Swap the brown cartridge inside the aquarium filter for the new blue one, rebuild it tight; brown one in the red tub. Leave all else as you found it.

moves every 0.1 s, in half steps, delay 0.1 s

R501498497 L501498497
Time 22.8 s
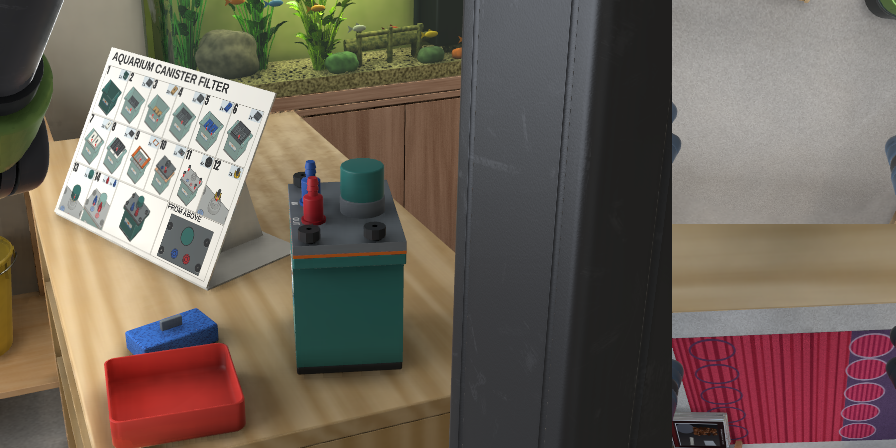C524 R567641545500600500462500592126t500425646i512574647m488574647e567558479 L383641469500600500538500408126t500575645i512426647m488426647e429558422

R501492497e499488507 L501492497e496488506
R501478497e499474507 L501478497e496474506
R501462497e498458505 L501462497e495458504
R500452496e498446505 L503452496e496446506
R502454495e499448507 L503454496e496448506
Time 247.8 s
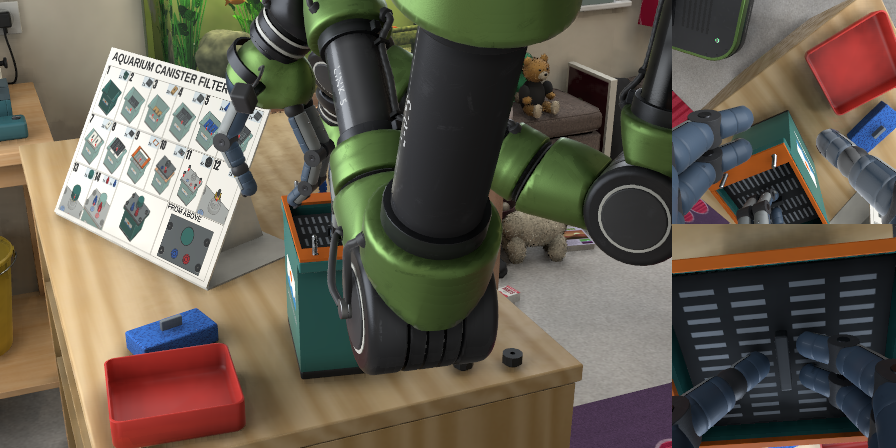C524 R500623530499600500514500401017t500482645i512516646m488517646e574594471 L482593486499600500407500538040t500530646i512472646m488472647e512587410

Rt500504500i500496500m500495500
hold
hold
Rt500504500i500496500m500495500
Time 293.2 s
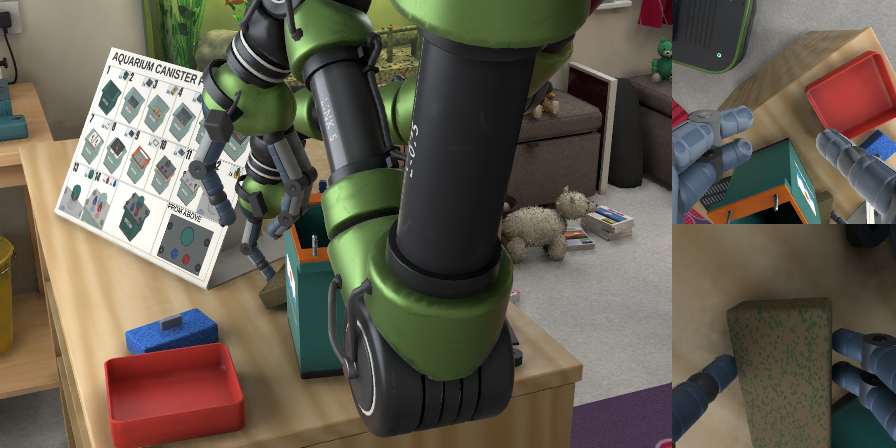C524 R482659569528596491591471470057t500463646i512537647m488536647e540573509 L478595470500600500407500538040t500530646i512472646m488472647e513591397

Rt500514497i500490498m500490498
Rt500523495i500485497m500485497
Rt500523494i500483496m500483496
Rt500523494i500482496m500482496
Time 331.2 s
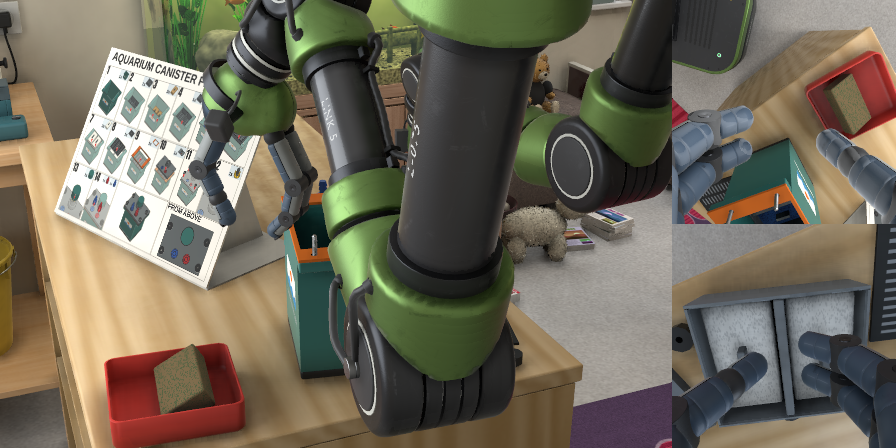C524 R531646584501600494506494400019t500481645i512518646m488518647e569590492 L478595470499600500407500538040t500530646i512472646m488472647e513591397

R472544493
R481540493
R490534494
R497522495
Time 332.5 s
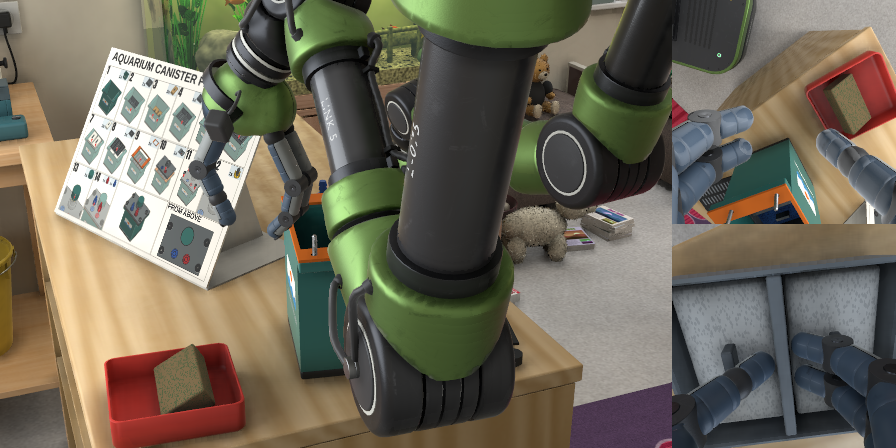C524 R526655583500600494506494400009t500486645i512512647m488513646e568590492 L478595470500600500407500538040t500530646i512472646m488472647e513591397

Rt500504500i500495500m500496500
Rt500499500i500500499m500496500
Rt500504498i500496498m500498499
Rt500513494i500489495m500491496
Rt500521489i500483493m500486493
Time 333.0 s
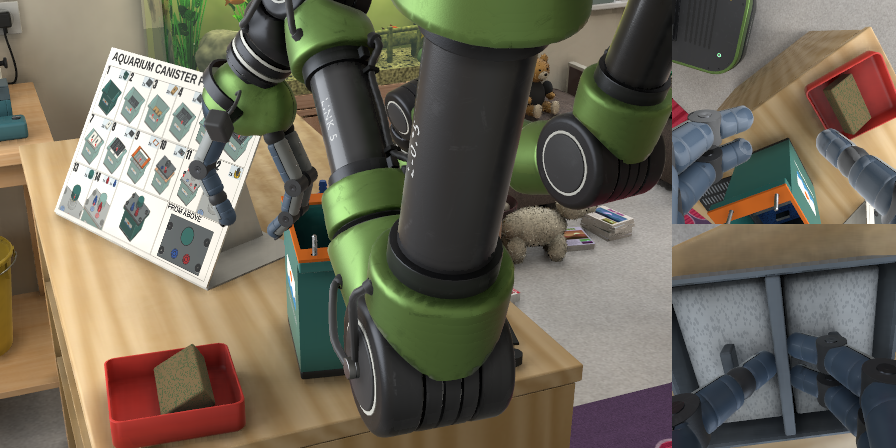C524 R527655583500600494506494400005t500488645i512510646m488510646e568590492 L478595470499600500407500538040t500530646i512472646m488472647e513591397

Rt500522488i500482492m500484492
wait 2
R501492497
R499474498t500520490
R496450497
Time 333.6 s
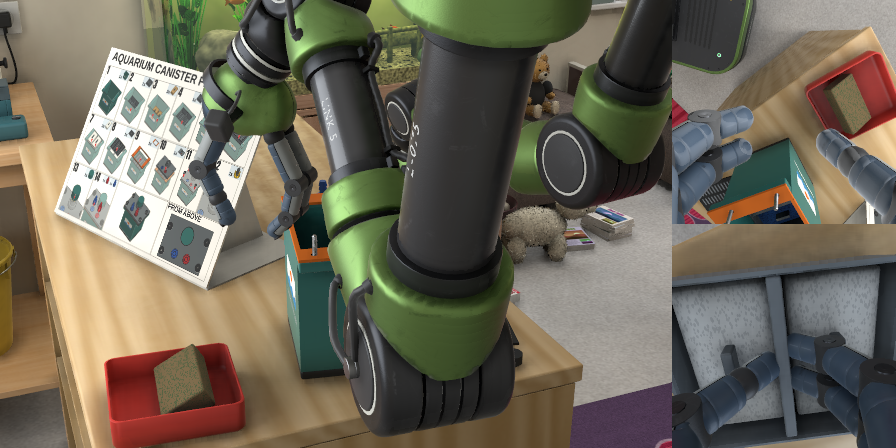C524 R527656583501600494506494400002t500490644i512509646m488509646e568590492 L478595470499600500407500538040t500530646i512472646m488472647e513591397

R495418498
R494394496
R487376495
R480368494502500499500
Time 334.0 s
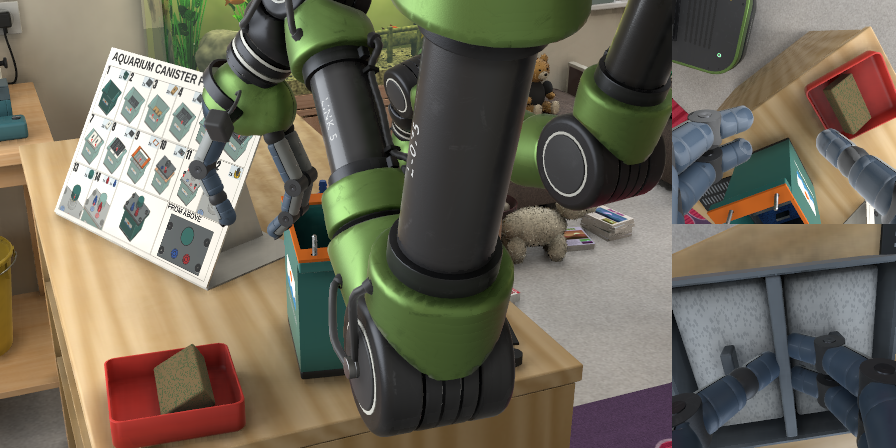C524 R526643583500600494506494400002t500490644i512509646m488509646e567590492 L478595470500600500407500538040t500530646i512472646m488472647e513591397

R469364491502502499500
R463364487
R457366481503502496500
R456370472
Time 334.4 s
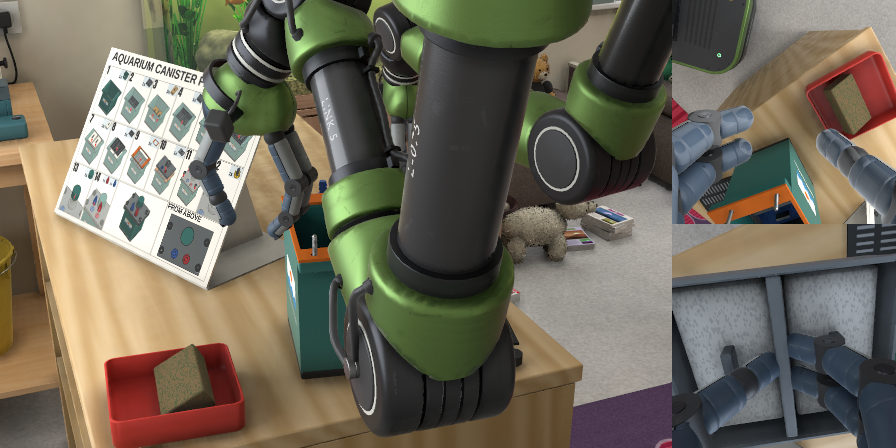C524 R521622582501600496506496400002t500490644i512509646m488509646e564588495 L478595470499600500407500538040t500530646i512472646m488472647e513591397

R456382464505500496500
R458398454
R462418443505498496500
R465438432505498496500
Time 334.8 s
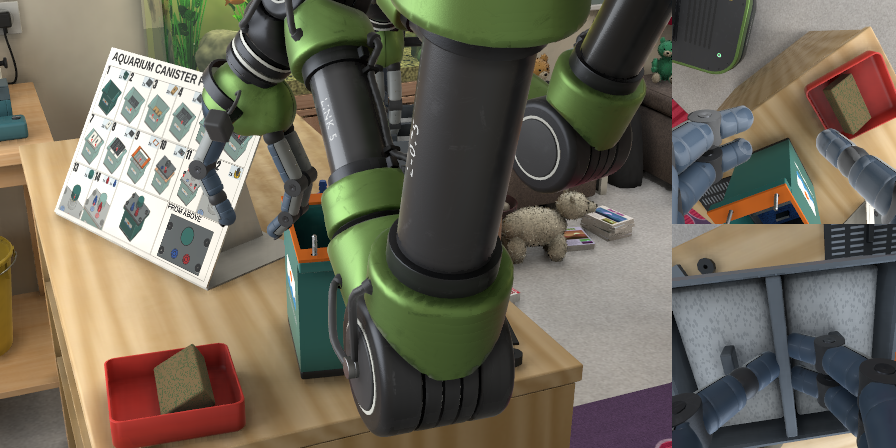C524 R514604577503600498505498400002t500490644i512509646m488509646e558586497 L478595470499600500407500538040t500530646i512472646m488472647e513591397

R468458415505496496500
R469474399505496496500
R470486381505494496500
R468496369505494496500
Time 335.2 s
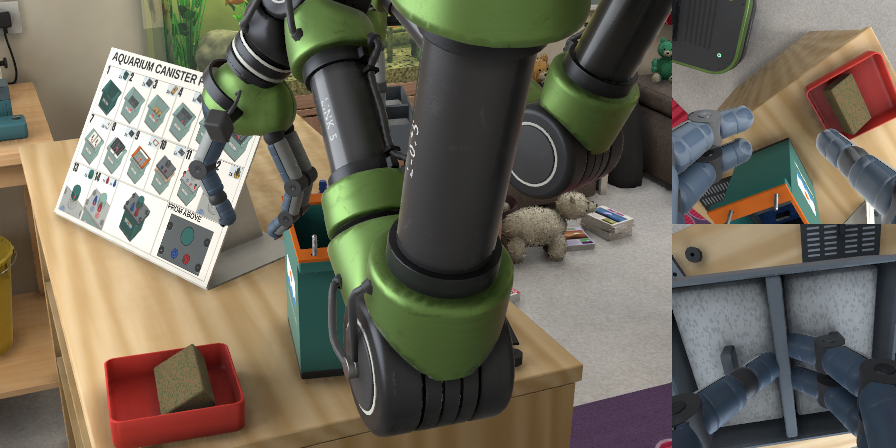C524 R509598564505600501507500400002t500490644i512509646m488509646e557588491 L478595470499600500407500538040t500530646i512472646m488472647e513591397

R469502366503494496500
R471508370503494496500
R475508383501494497500
R477510398
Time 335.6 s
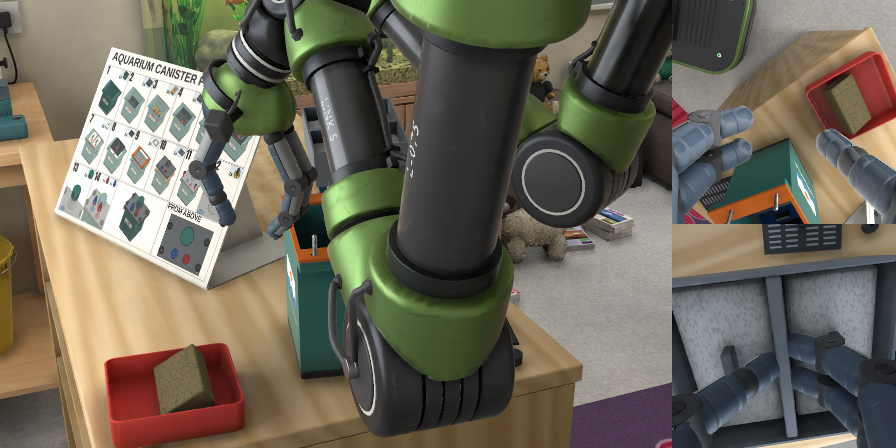C524 R503598544507600504511503401002t500490644i512509646m488509646e560591481 L478595470500600500407500538040t500530646i512472646m488472647e513591397

R484516421499496498500
R487524442
R494532465
R498534481
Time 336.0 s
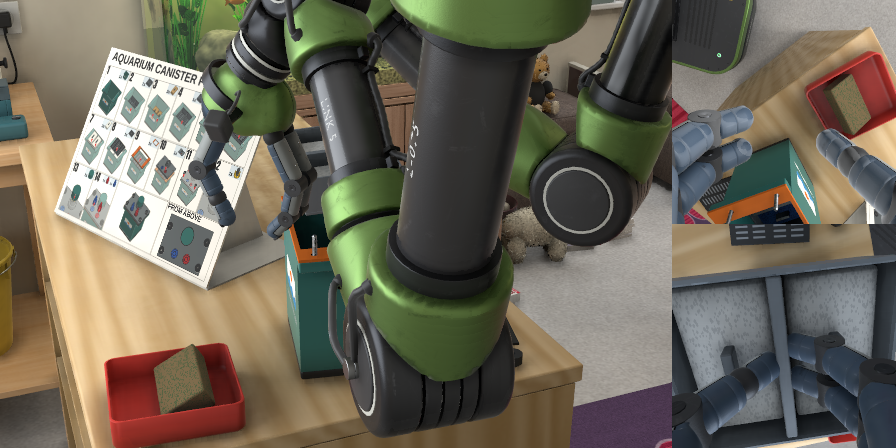C524 R501601531508600504513503401002t500490644i512509646m488509646e563592476 L478595470500600500407500538040t500530646i512472646m488472647e513591397

R501526493
hold
hold
hold
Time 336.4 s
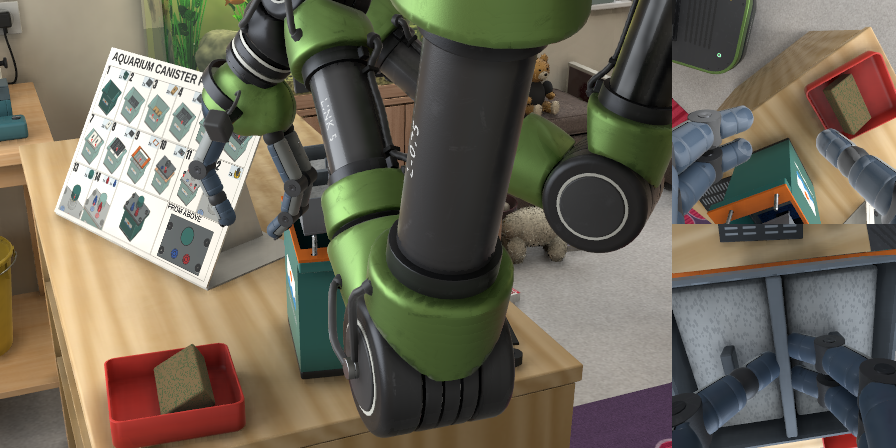C524 R500606530508600504513502401002t500490644i512509646m488509646e565592475 L478595470500600500407500538040t500530646i512472646m488472647e513591397

hold
R502506499499502498500
R502514499497504495500
R504520500
R502520499
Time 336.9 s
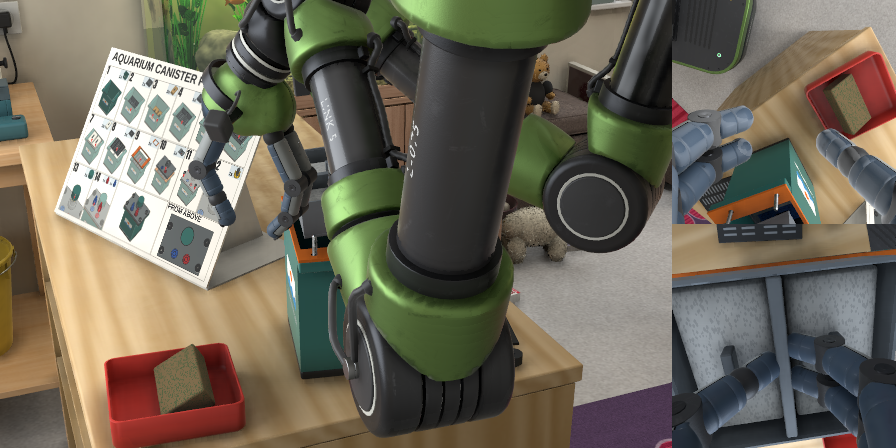C524 R500607530510599503512501401002t500490644i512509646m488509646e564592475 L478595470500600500407500538040t500530646i512472646m488472647e513591397

R501518497499502498500
R499514494
R495508489
R493504486
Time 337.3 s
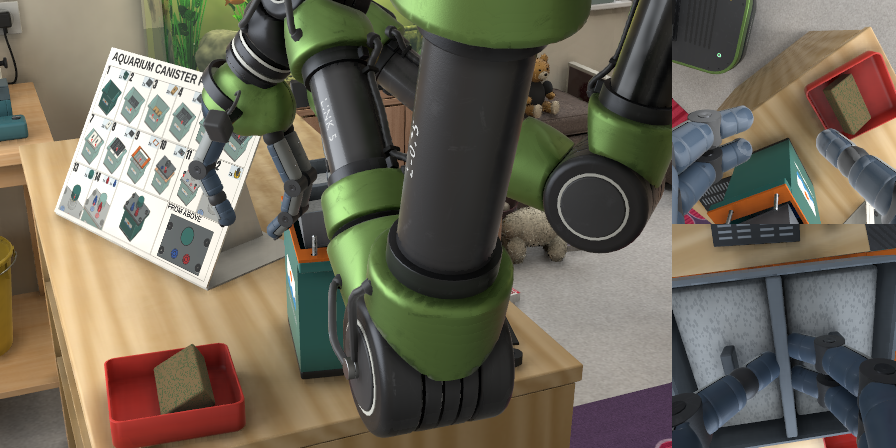C524 R500610530511599502511501401002t500490644i512509646m488509646e565592475 L478595470500600500407500538040t500530646i512472646m488472647e513591397

R493506490497500504500
R498510496492500506500
R504516503489500510500
R507520505487500511500t500519491i500482491m500483492
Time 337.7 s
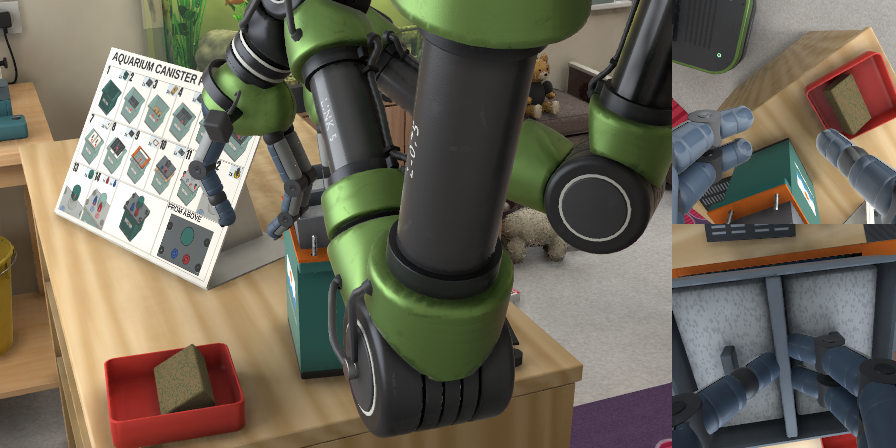C524 R499611529510600500511499401002t500490644i512509646m488509646e565592475 L478595470500600500407500538040t500530646i512472646m488472647e513591397

R510524506487500511500
R510528506490498507500
R509538505
R505548502
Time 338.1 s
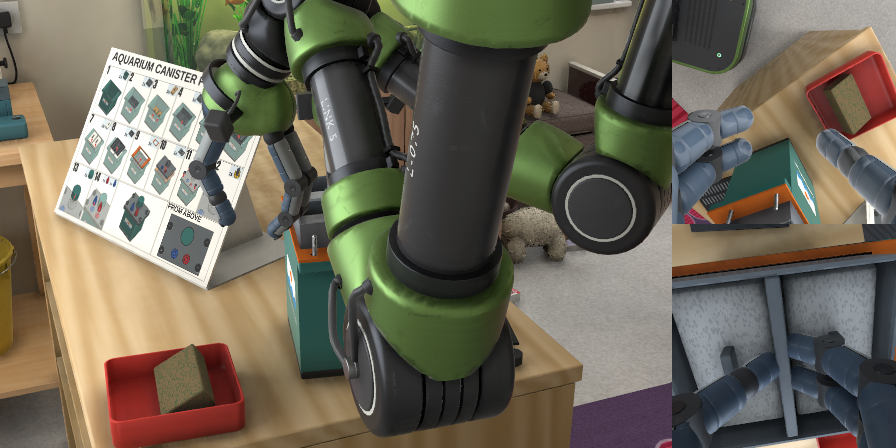C524 R500616530504600493512493401002t500490644i512509646m488509646e568593475 L478595470500600500407500538040t500530646i512472646m488472647e513591397

R503554501
R503554501
R503546501
R502536499
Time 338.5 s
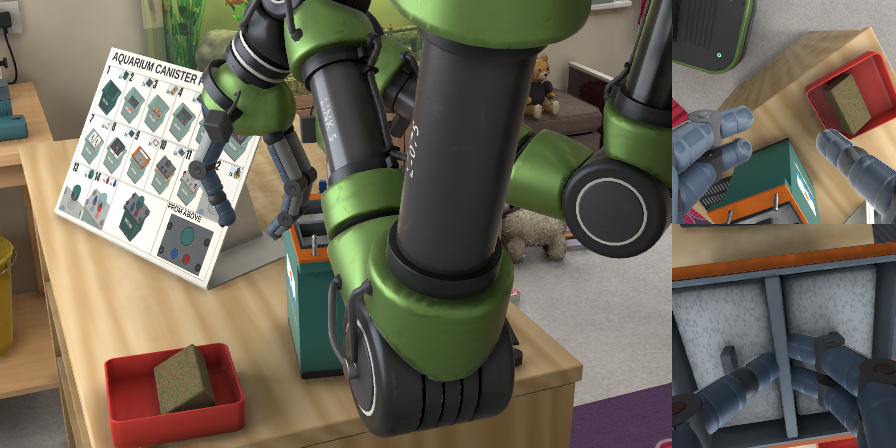C524 R501624531504600492512492401002t500490644i512509646m488509646e570593473 L478595470500600500407500538040t500530646i512472646m488472647e513591397

R502522499
hold
hold
R501500497
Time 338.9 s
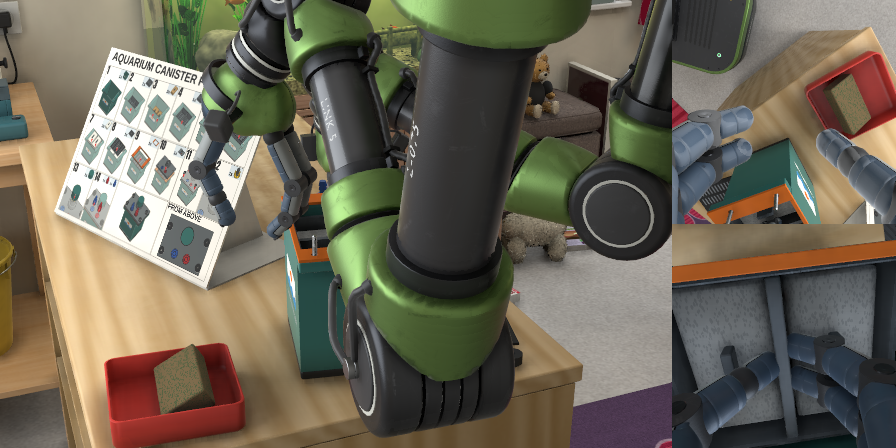C524 R501629531504600493512492401002t500490644i512509646m488509646e571594473 L478595470500600500407500538040t500530646i512472646m488472647e513591397

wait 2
Rt500510496i500491496m500491496
Rt500501500i500499500m500499500
Rt500498500i500501500m500501500
Rt500497500i500503500m500503500
Rt500496500i500504500m500504500
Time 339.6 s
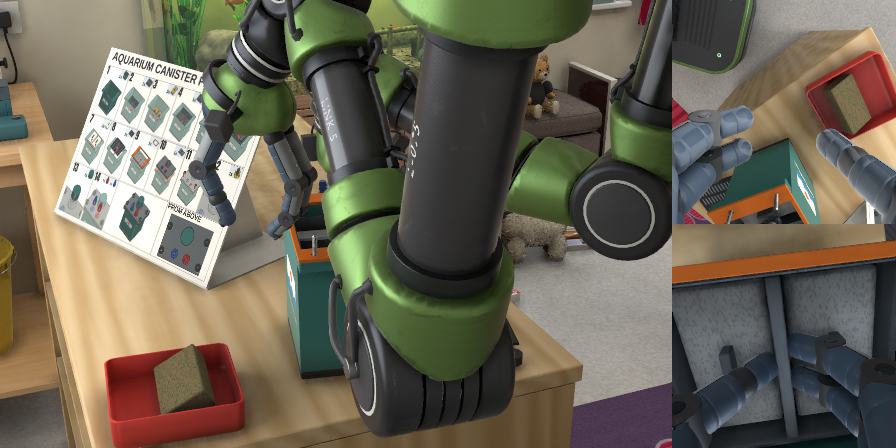C524 R501628531504600493512492401005t500488645i512510647m488511646e571594473 L478595470500600500407500538040t500530646i512472646m488472647e513591397

Rt500494500i500508500m500506500
Rt500492501m500506500
Rt500491501
Rt500492502i500502500
